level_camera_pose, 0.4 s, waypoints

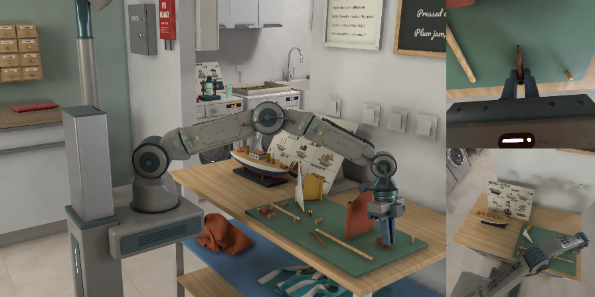R 480 631 1203, 11 98 -16, 83 0 55, 11. Camera 671, 0 28 96, 100 0 0
R620658551511598484583500555011

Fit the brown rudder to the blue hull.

R620652551511598484583499556000
